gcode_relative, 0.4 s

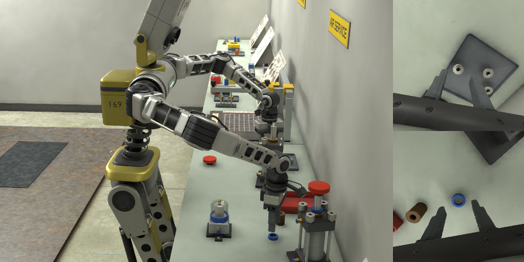R 476 -295 54, 0 0 -100, -28 -96 0, 50. L 470 300 70, 0 0 -100, 94 34 0, 44. Base. Camera 388 -1694 865, -10 93 -34, 99 11 0

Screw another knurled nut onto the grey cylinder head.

T2 G91 G1 X-0.5 Y0.1 Z-9.2 A0.0 B0.0 C0.0 S40.8
